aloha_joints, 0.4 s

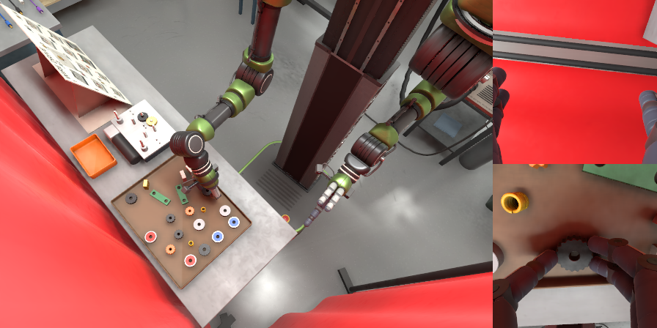R joints -7 0 102 39 -92 105, 462 -104 872, 0 -1 -100, -6 -100 1, 30, tips 0 -26 146, 12 21 147, -12 21 147. L joints -7 -55 140 -10 -31 13, 359 216 1071, 100 0 7, 7 0 -100, 126, tips 0 75 145, 12 -74 147, -12 -74 147. Torso joints 696. Base. Camera 694 193 1857, -36 -24 -90, -67 74 7
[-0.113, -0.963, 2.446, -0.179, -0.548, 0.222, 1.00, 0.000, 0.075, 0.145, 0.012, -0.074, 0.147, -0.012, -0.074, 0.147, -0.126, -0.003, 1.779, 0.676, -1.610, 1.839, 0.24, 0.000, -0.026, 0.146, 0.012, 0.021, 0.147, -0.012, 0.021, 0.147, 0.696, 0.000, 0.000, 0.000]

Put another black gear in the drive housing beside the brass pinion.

[-0.113, -0.963, 2.447, -0.179, -0.549, 0.222, 1.00, 0.000, 0.075, 0.145, 0.012, -0.074, 0.147, -0.012, -0.074, 0.147, -0.128, 0.000, 1.803, 0.671, -1.633, 1.859, 0.10, 0.000, -0.015, 0.143, 0.012, 0.015, 0.145, -0.012, 0.014, 0.145, 0.696, 0.000, 0.000, 0.000]
